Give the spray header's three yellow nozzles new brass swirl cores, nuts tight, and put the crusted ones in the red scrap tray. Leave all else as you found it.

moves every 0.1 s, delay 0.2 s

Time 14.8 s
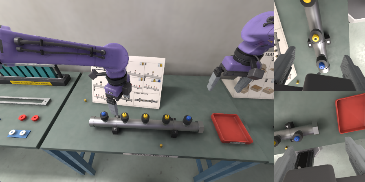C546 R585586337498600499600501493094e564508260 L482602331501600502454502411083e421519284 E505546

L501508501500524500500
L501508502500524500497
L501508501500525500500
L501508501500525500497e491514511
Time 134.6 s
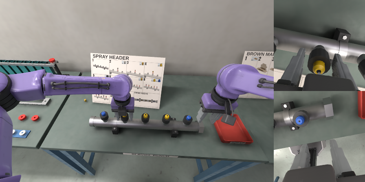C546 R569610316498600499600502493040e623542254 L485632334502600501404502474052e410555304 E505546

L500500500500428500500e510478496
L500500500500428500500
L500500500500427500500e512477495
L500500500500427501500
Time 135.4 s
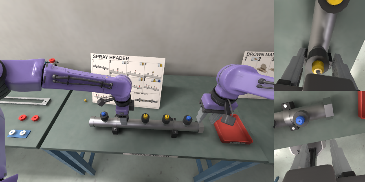C546 R569610316498600499600502493040e623542254 L484632332499600502524503403052e417540300 E505546

L500500500500428500500
L500499500500428500500e523476489
L500499500500428500500
L499499500500428500500
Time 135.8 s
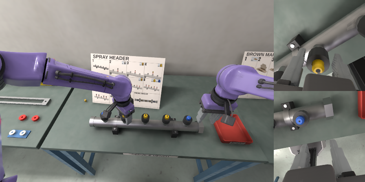C546 R569610316498600499600502493040e623542254 L485632331498600501585503447052e424532297 E505546

L499499500500428500500e529478486
L499500500500428500500
L500500500500428500500
L500500501500427500500e532483484
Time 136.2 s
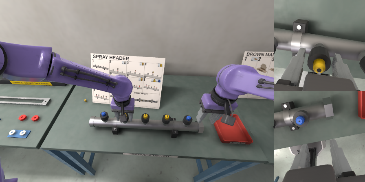C546 R569610316498600499600502493040e623542254 L486632331498600499598502522052e433525293 E505546

L500499501500427500500
L500499501500428500500
L500499500500428500500e533489483
L500499500501428500500
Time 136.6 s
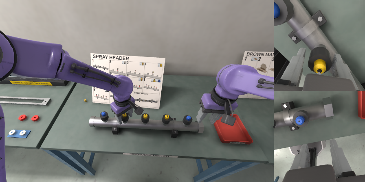C546 R569610316498600499600502493040e623542254 L487632332499600497562503578052e443520288 E505546

L500500500501430500500
L500500500500439500500e528495486
L500500500500451500500
L500500500500468500500
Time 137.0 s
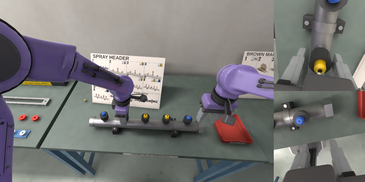C546 R569610316498600499600502493040e623542254 L487632333501600498492502600052e454517283 E505546

hold
hold
L500499500
hold
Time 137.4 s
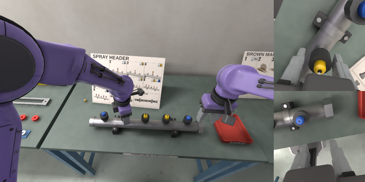C546 R569610316498600499600502493040e623542254 L487632333501600498465502594052e457517281 E505546

hold
L500500500500500500460
L500500500500500500460
L500500499500500500460
hold
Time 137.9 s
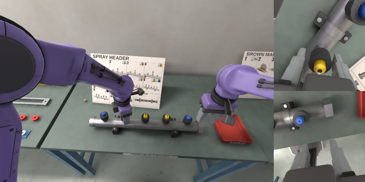C546 R569610316498600499600502493040e623542254 L487632334501600498465502594037e458517281 E505546

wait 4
L501500498500508500500
L501500498500518500500
L501500498500531500500e483502509
L501500498500542500500
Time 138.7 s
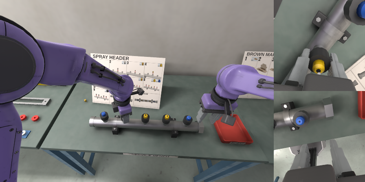C546 R569610316498600499600502493040e623542254 L487632334501600498468502595037e457517281 E505546

L500500498500549500500
L500500498500552500500
L500500498500554500500
L500500498500554500500e473508514
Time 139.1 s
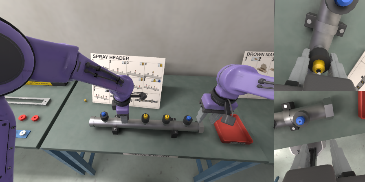C546 R569610316498600499600502493040e623542254 L487632333500600498516502599037e450518284 E505546

L500500498500554500500
L500500498499554500500
L500500498499554500500
L500500498499555500500e473513514
